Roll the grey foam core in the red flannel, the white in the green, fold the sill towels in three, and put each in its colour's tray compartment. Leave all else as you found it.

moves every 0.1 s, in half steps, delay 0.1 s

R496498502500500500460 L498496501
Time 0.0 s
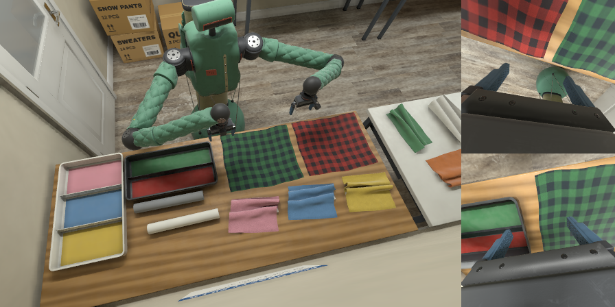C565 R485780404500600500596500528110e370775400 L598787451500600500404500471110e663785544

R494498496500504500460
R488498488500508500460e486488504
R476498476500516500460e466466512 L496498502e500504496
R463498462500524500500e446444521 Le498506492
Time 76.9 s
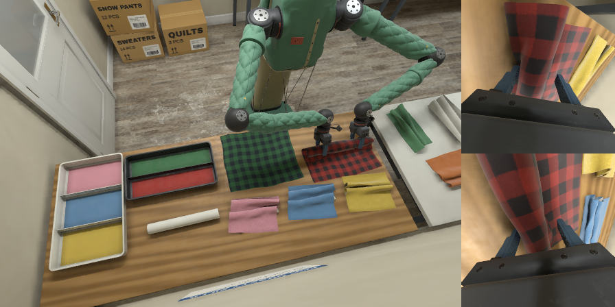C565 R629814399511584448517447417074e503733404 L682813410511585449517448417073e775742511

hold
hold
R497498504500500500496 L496496502500500500496
hold
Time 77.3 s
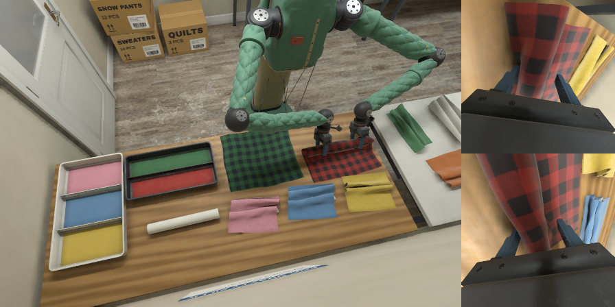C565 R629815399511585448517447417074e503733404 L682814410512585449518448417073e775742511

L496498502500500500496
R498496501500500500496 L498498501
L498498501500500500496
R498496501500500500496
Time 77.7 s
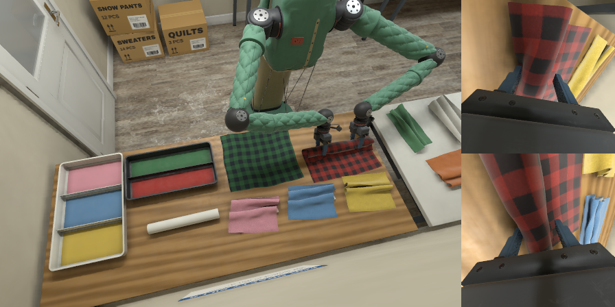C565 R628815399511585448517447417066e503733404 L681814410511585449518448417065e775742511

L499496503500500500496
R498498501500500500496
L498496501498500501496
R499498503500500500496
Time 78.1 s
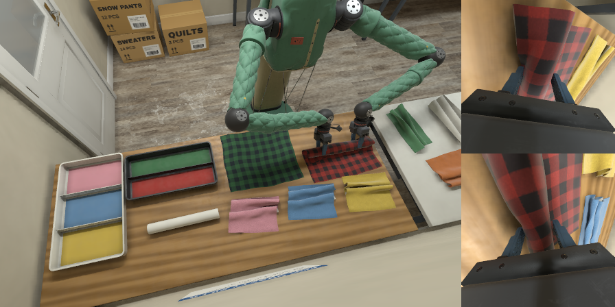C565 R629814399511585448517447417058e504733404 L682813410511585449518448417053e775742511

L496498502499500498496
R498496501500500500496
L496498502500500500496
R498496501
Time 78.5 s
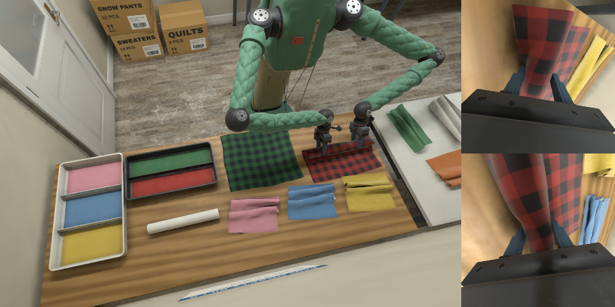C565 R629815399511585448517447417053e504733404 L681813410512585448518447417053e775742511

hold
R499498503499500498496
hold
hold
hold
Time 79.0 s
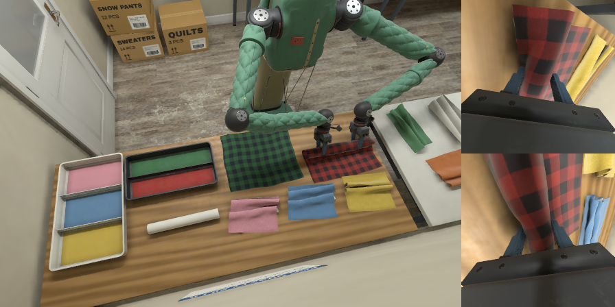C565 R628815399511585448517447417053e503733404 L681813410511585448518447417053e775742511

R498498501504500500500 L498498501505500502500
R498498501512500501500 L498498501512500501500
R499498498520500504500 L500498500519500502500
R499498498525500506500 L499498498527500505500
R498498496531500505500 L501498497532500507500
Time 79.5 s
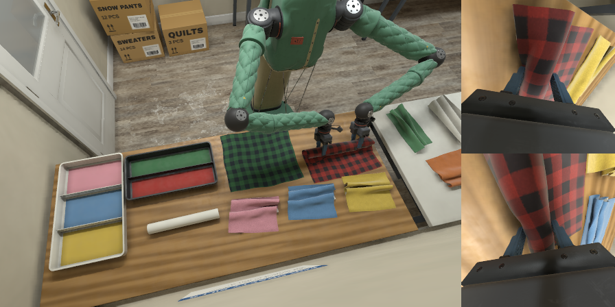C565 R629815399510588454518453414052e503732404 L682813410511588454519453414053e775742510

R498498496534500506505 L498498496534500506505e486488460
R498500496535500508500 L499498498536500507500e484488457
R499500498536502507500 L501498497536500507500e482492456
R500500500536502507500 L501498497536500507500e480498456
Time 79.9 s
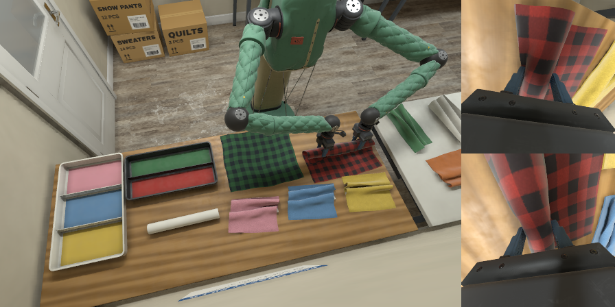C565 R629815398505597475520474405052e503731403 L682814409506597476521475405052e773739503

R497500499536500507500 L499498498538500506500
R497500499536500507500 L499498498536500507500
R499500498538500506500 L501498497536500507500
R499500498536500507500 L501500497536500507500
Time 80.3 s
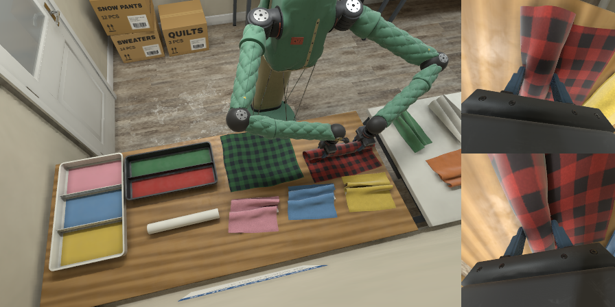C565 R629814397500600500520500402051e505732403 L682813408501600501521501402052e770738496

R499500498536500507500 L499500498538500506500
R497500499536500507505 L499500498536500507500
R497500499536500507500 L499500498536500507505e468510451
R499500498536500507500e539526499 L499500498536500507500
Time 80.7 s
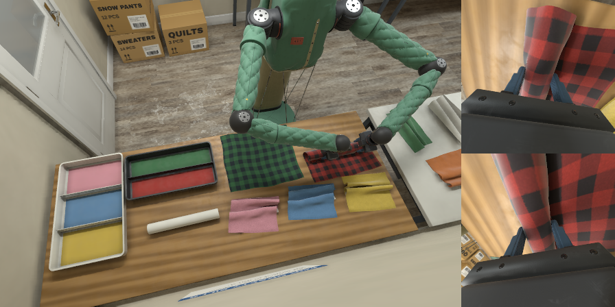C565 R629814396495596529520529406051e511737403 L682813406494595529520530407051e764739487

R497500499535500508500 L499498498536500505500
R497500499532500507500 L500500500534500506500
R497500499529500506500 L500500500529500506500
R497498499522500505500 L500498500521500503500
